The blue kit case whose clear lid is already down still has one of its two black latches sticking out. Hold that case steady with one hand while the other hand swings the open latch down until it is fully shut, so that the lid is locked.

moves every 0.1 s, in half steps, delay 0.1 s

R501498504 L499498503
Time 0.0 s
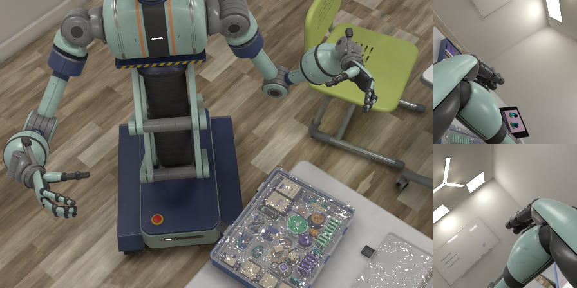C554 R403798430600498491491466406096t515488623i521606624m504606625r487607622e347854526 L579801506438489422421502562096t515512623i521394624m504394625r487393622e539868583

Rt507504501i500503499m500501500
Rt537526501i501509496m500509499r500504499
Rt557557487i503525486m500522495r499513495
Rt549581466i505530479m500538483r497528485
Rt509586453i504527478m500534480r496530480
Rt485559465i503515485m501521484
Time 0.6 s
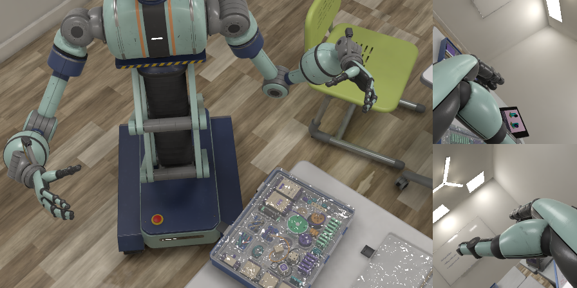C554 R403798430600498491491467406063t579557602i525632609m504639615r485629612e347854526 L579801506438489422421502562096t515512623i521394624m504394625r487393622e539868583

Rt480530482i501505495m501508492r498509492
Ri499500500m500501499
Rt496494505i493477517m499479514r500489509
Rt493479512i491443526m499426519r502449521
Rt483465511i493423518m501400484r505410499
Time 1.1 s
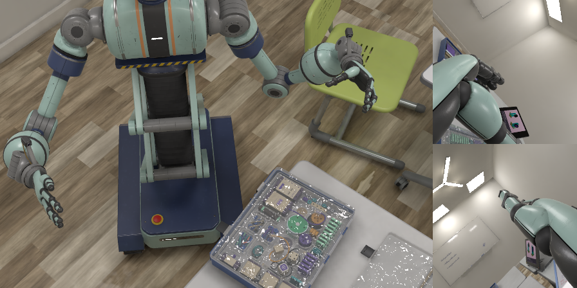C554 R403798430600498491491466406018t558598581i521623615m504637615r483634607e347854526 L579801506438489422421502562096t515512623i521394624m504394625r487393622e539868583

Rt471457501i498441504m503423455r506417459
Rt473466494i500470497m502468456r506454450
Rt482479494
Rt492491497i500496499m500499494
Rt496495498i501496499r500500495
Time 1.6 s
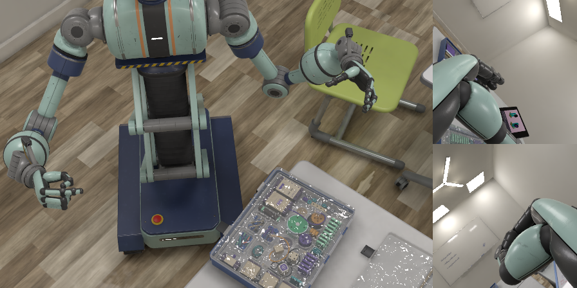C554 R403798430600498491491466406000t524548582i516553626m506544576r490540570e347854526 L579801506438489422421502562096t515512623i521394624m504394625r487393622e539868583

Ri501496499 Lt507496501i500497499m500499500
Rt498498499i500496499 Lt537474501i501491496m500491499r500496499
Rt499499499 Lt557443487i503475486m500478495r499487495
Ri500499500 Lt549419466i505470479m500462483r497472485
Lt509414453i504473478m500465480r496470480
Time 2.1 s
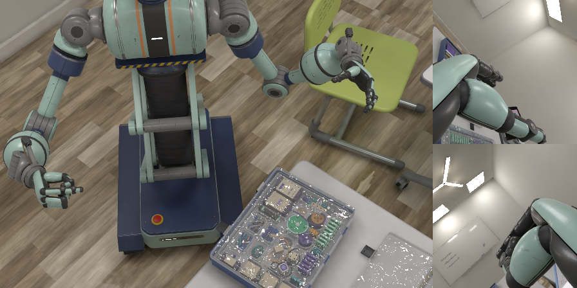C554 R403798430600498491491466406000t521544580i517548625m506543575r490540566e347854526 L579801506438489422421501562081t566473618i523378616m504377622r487384618e539868583

Lt485441465i503485485m501479484
Lt480470482i501495495m501492492r498491492
Lt490490494i500501500m500499498
Lt496498499i499518510m500509506r500504504
Lt502502502i498540510m500534514r502524514
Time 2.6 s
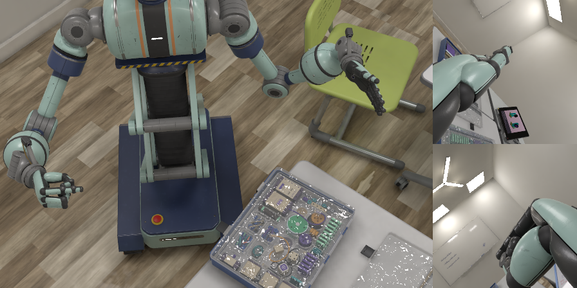C554 R403798430600498491491466406000t521544580i517548624m506543575r490540566e347854526 L579801506438489422421502562027t560398575i526363605m504350606r483357600e539868583

Lt502504503i498550500m500556508r503547513
Lt504504502i498536491m500551496r503550503
Lt504503501r502536493
hold
Lt501502502m500503498
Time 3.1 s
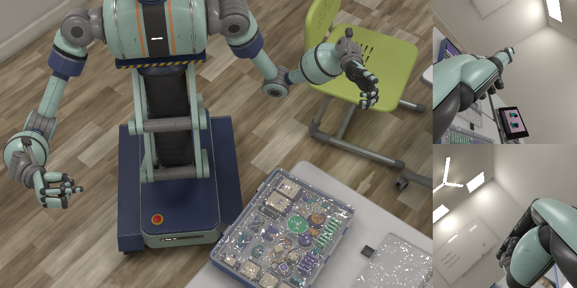C554 R403798430600498491491466406000t521544580i517548624m506543575r490540566e347854526 L579801506438489422421502562000t564403578i523419606m505414612r487417609e539868583

Lr500503498
R513506506497500503500 L490508495502498493500m500501500
R535520509494500508500 L475522483506496481500
R559536514489502512500 L459536472508492468500
R575546517486502515500 L443546462511490458500
